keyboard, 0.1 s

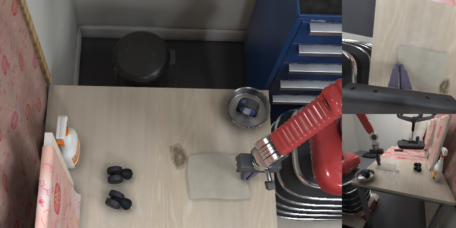R 326 1781 512, -10 99 0, -99 -10 -3, 5. Camera 1800, 4 93 38, 100 -5 0

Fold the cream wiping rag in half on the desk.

> a3 r5 s1 x5
